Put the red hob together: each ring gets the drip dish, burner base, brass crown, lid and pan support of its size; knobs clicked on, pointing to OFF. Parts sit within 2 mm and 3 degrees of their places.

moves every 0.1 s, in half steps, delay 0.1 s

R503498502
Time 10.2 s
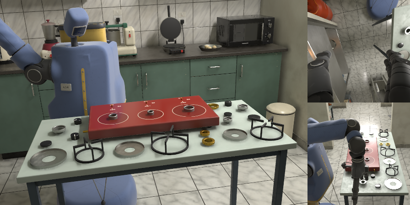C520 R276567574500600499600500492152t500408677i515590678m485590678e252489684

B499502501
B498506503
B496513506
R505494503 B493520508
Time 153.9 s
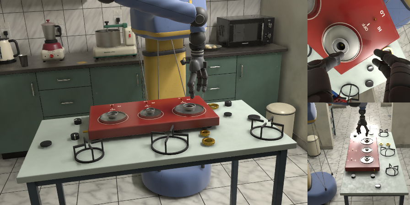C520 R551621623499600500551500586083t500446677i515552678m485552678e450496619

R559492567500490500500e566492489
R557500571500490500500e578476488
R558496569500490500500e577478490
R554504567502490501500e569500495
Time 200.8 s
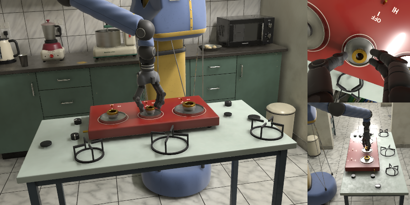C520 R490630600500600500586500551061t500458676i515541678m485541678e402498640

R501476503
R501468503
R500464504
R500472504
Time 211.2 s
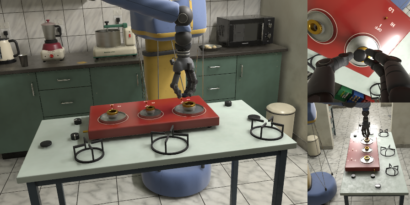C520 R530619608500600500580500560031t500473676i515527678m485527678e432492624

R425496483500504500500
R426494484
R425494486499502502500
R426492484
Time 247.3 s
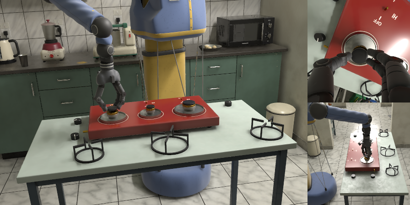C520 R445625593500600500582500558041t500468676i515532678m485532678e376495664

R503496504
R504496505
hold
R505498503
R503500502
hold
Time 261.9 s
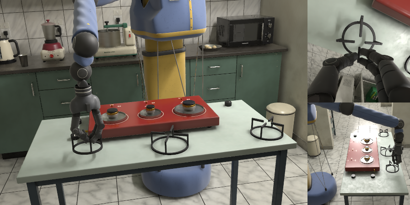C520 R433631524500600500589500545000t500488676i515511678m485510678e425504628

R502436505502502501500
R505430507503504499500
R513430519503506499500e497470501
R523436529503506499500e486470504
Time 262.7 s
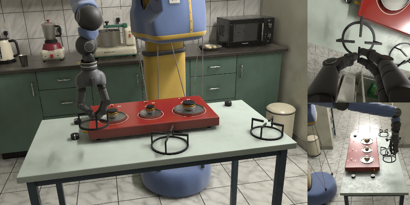C520 R441609533500600501592499539000t500488676i515511678m485510678e413491634

R548498557503508499500
R550496558504508497500
R547494559504508497500
R548494561504508497500
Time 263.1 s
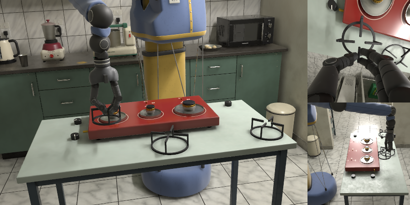C520 R450610543501600501594499534000t500488676i515511678m485510678e406491638

R549494560503508499500e491500504
R549496560503506499500e495498502
R552496559504506497500
R549502560504508497500
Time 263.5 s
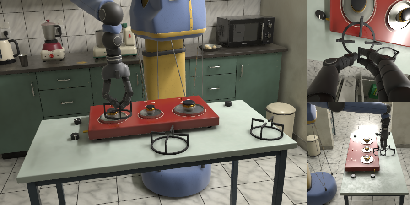C520 R462609556502600502596498528000t500488676i515511678m485510678e402490640

R547498559503508499500
R547492556503508499500
R548492557504508497500
R549494560504508497500
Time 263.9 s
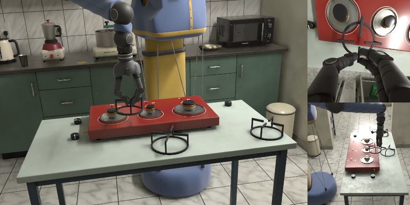C520 R472610568502600503597497522000t500488676i515511678m485510678e400492642

R550494558503506499500e502502497
R550494558503504499500e503498495
R550496558e507502495
R548498557e508504493
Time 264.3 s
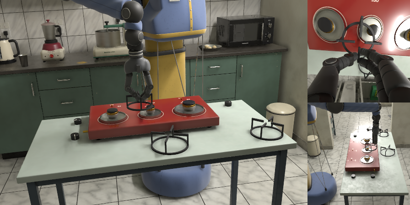C520 R483610580503600504598496518000t500488676i515511678m485510678e400492642

R546506553e509510491
R541510546e512510491
R526528535e511516492
R514534519
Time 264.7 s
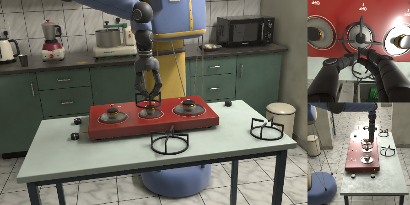C520 R491612589503600504598496518000t500488676i515511678m485510678e402493640

R507534508
R503522502
R501514503
R501506503
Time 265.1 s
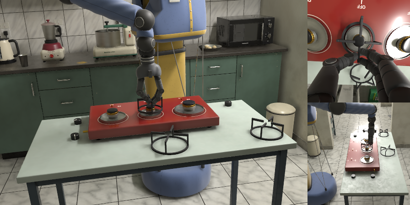C520 R493619590504600505598496518000t500488676i515511678m485510678e403496639

R501500503
hold
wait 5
R502496501
hold
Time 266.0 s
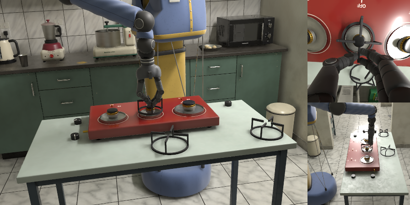C520 R493620590504600505598495518000t500488676i515511678m485510678e403497639

Ri500479489
R501496503
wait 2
R501498503
R501498503503500499500
R499500502504500497500
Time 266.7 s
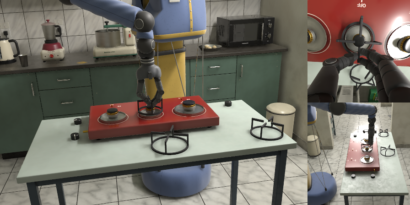C520 R493621590504600505598495518000t500488676i515510678m485510678e404497639

R499500502
R499500502
R501498503
hold
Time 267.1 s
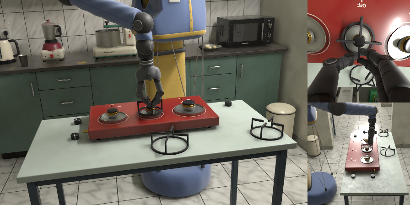C520 R492622590505600506598494518000t500488676i515510678m485510678e403497639

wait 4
R501496503
R501500503
R503502504
R503502504
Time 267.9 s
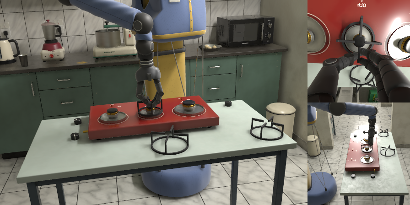C520 R492622590505600506598494518000t500488676i515510678m485510678e403498639

R503502504
R501502503
R501502503
R501502503
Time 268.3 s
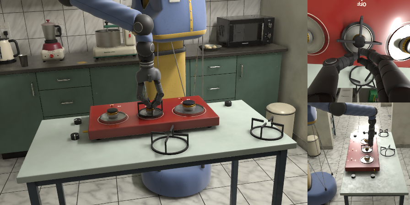C520 R493624590505600506598494518000t500488676i515510678m485510678e404498639

R501502503
R501500503
R501500503
R501500503
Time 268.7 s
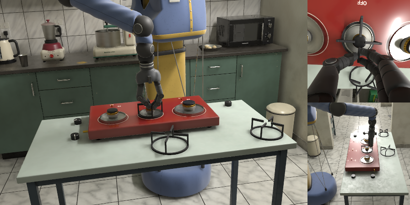C520 R493625590505600506598494518000t500488676i515510678m485510678e404499639

hold
R501496503
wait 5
Rt500520490i500483492m500484493
Rt500508497i500493498m500494498
Rt500499500i500501500m500501500
Rt500498500i500502500m500502500
Rt500497499i500503499m500503499
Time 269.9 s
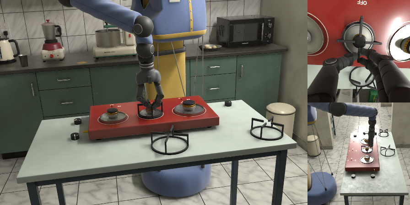C520 R493625590505600506598494518002t500487676i515512679m485511678e404499639

Rt500496499i500503499m500503499
Rt500488500i500511500m500512500
Rt500489501i500512501m500512501
Ri500509500
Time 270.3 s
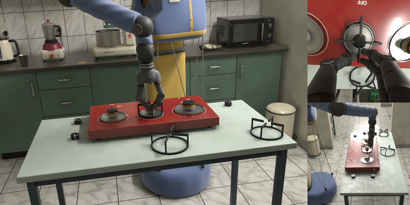C520 R492625590505600507598494518013t500481676i515517678m485516678e404499639

Ri500504500m500504500
hold
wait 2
R502494505
R502490505
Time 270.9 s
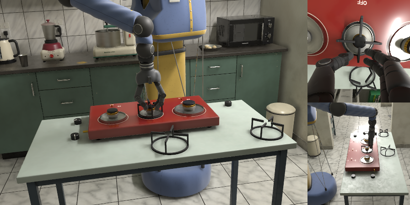C520 R493625590505600507598494518029t500473677i515525678m485525678e404499639

R501482503
R502472501
R502462501
R502458501
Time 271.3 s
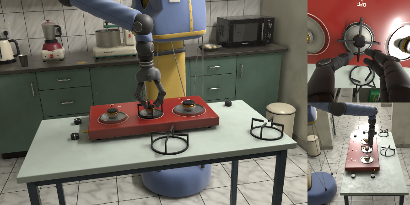C520 R493622590505600506598494518029t500473677i515525678m485525678e403498639

R502468501
hold
hold
hold
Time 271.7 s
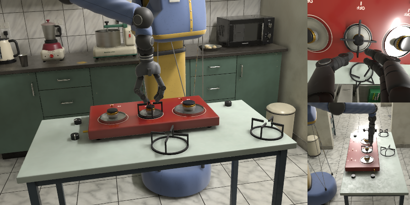C520 R493617590505600506598494518029t500473677i515525678m485525678e402496640

R504494493500502500500
R508490482500506500500
R514490467499512502500
R517494452498516503500
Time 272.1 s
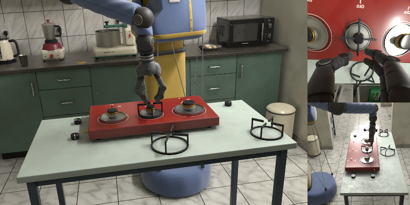C520 R493616588505600507598494516029t500473677i515525678m485525678e404496639

R523496435498516503500e550498468
R527498423496516503500e556498465
R527496419496518503500e561502465
R524494420495518504500e564504467
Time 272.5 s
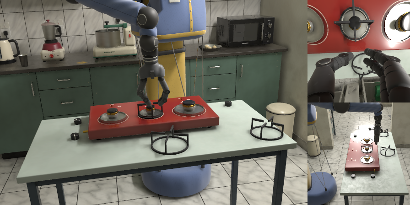C520 R497616574504600505600496505029t500473677i515525678m485525678e413495633

R524494420495518504500e569502467
R527496419495518504500e577488465
R528496417496518503500e581486465
R528496417494518503500e582498468
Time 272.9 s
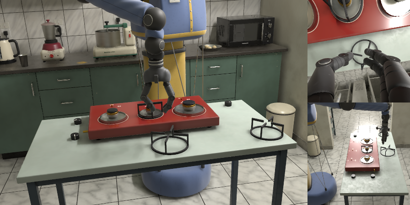C520 R502616556502600504600498491029t500473677i515525678m485525678e428494626

R523510421494518503500e583518471
R523526430496516503500e584530476
R517546454496512503500
R510556478
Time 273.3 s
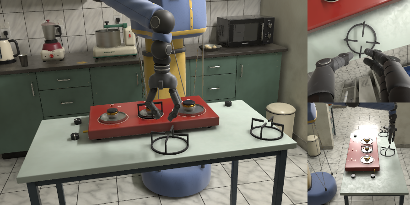C520 R507618539501600502598500479029t500473677i515525678m485525678e445495620

R502548497
R500540504497502501500
R502524505
R503512506
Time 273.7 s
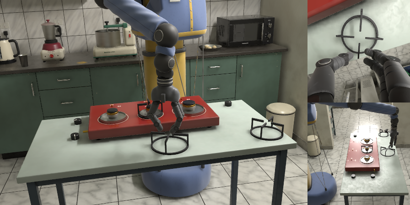C520 R508630535500600501597500476029t500473677i515525678m485525678e450502619

R503504504
hold
hold
hold
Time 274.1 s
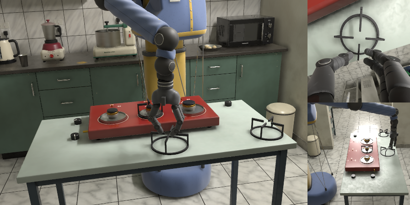C520 R508632536500600501597501475029t500473677i515525678m485525678e451504619

R503500504
R502506505
R502512505
R500514504
R500514504
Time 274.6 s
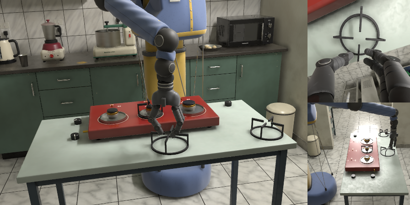C520 R508633536500600501597500475029t500473677i515525678m485525678e451505619

R500514504
R500514504
R500512504
R500510504
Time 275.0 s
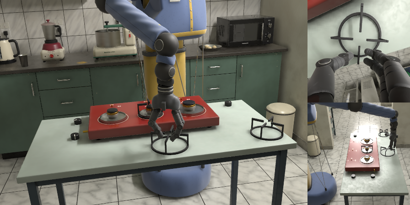C520 R508638536500600501597500475029t500473677i515525678m485525678e451507619

R501508503
hold
hold
R500496504
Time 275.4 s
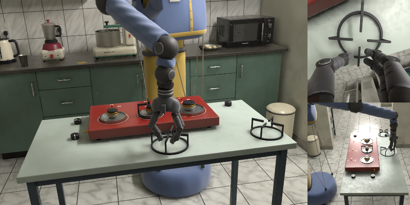C520 R508640536500600501597500475029t500473677i515525678m485525678e452509619

hold
hold
hold
Rt500505500i500495500m500495500
hold
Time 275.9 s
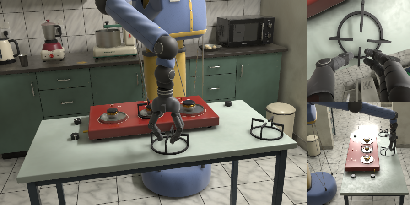C520 R508640536500600501597500475029t500473677i515525678m485525678e452508619

Rt500505500i500495500m500495500
Rt500505500i500495500m500495500
Rt500505500i500495500m500495500
Rt500505500i500495500m500495500
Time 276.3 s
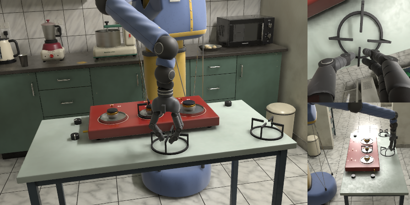C520 R508640536500600501597500475017t500479677i515520678m485520678e452508619

Rt500505500i500495500m500495500
Rt500505500i500495500m500495500
Rt500505500i500495500m500495500
Rt500505500i500499500m500499500
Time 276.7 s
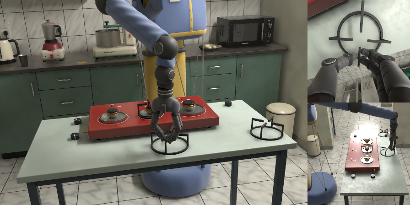C520 R508640536500600501597500475005t500486677i515514678m485514678e452508619

Rt500504498i500495498m500496498
Rt500515492i500487494m500487494
Rt500524486i500479490m500479490
Rt500527485i500477489m500477489
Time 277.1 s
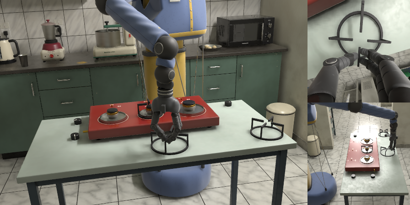C520 R508640536500600501597500475001t500489676i515512678m485512678e452509619

hold
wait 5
R501492503
R501486503
R501482503
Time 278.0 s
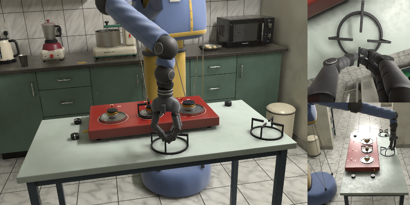C520 R508640536500600500597500475000t500489676i515511678m485511678e451508619

R503480504e510492499
R503480504
R502478501
R501478503
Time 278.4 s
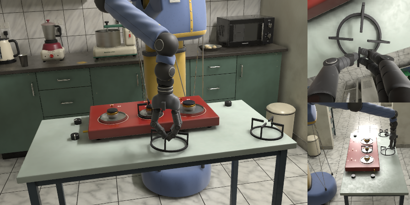C520 R508637536500600500597500475000t500489676i515512678m485511677e451506619

R501482503
hold
R501492503
hold
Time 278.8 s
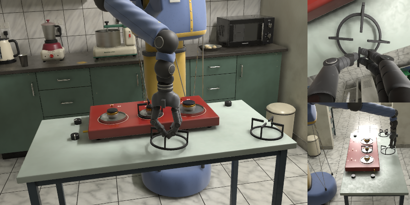C520 R508635536500600500597500475000t500489676i515512678m485511677e450505619

hold
R500488504
R500482504
R500474504
R500466504
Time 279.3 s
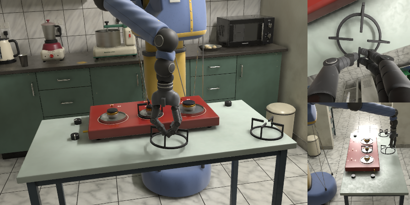C520 R508633536500600500597500475000t500489676i515512678m485511677e450504619

R500456504
R500448504
R501440503503496499500
R503432504503494499500
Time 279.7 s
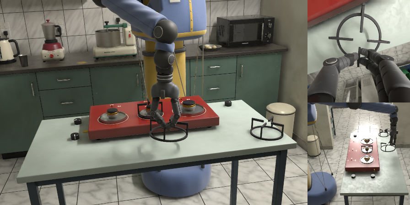C520 R508624536500600500597500476000t500489676i515512678m485511677e447500619

R507428513504490497500e499464497
R511430525504488497500
R519446540504486497500
R529468555504486500500e495476502
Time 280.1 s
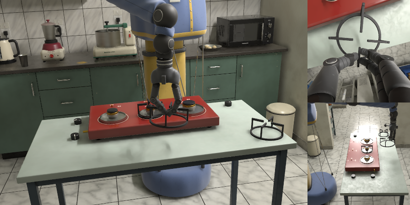C520 R509612538501600501598499482000t500489676i515512678m485511677e444492620

R532486562504488500500e502472501
R535494563505488498500e502482501
R533498564505486498500i500477488m500479490e496496503
R533496564504486497500e496502500
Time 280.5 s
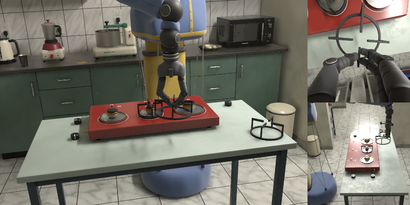C520 R516609552502600503600498493000t500489676i515512678m485511677e441486621

R534494567504486497500e496504500
R534492567504488497500e496502500
R533500569505488498500e500508500
R534496567506486497500e500504500
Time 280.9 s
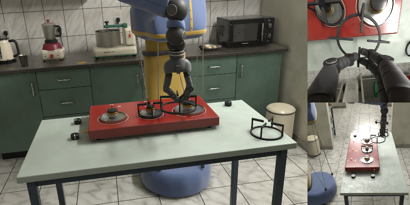C520 R524609565503600505600497503000t500489676i515512678m485511677e439485622

R534498567506486497500e503504499
R532494562504486497500
R531498563504486497500
R532494566504488497500
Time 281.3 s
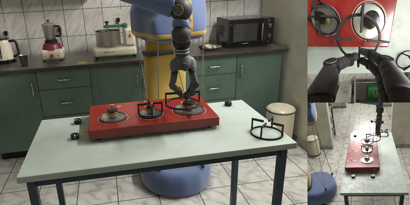C520 R530609578504600508599495513000t500489676i515512678m485511677e438485622

R531496568503492499500
R532498566503496499500
R531508559503498499500
R525520549e515514494
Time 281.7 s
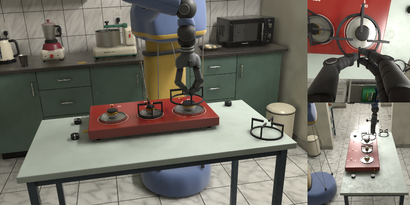C520 R537609592505600509598494518000t500489676i515512678m485511677e439486622

R515532531e515516494
R506536515
R502534505
R501524503
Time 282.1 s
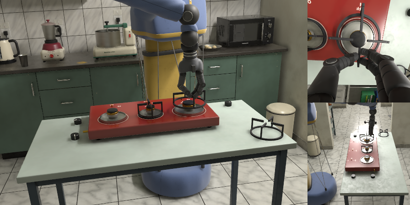C520 R540617597504599509598494518000t500489676i515512678m485511677e441489621

R501512503
R501506503
hold
hold
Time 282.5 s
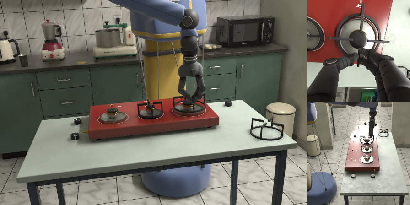C520 R540621597505599509598494518000t500489676i515512678m485511677e442492621

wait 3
R499496502
R498498499
R498498499
R497498501
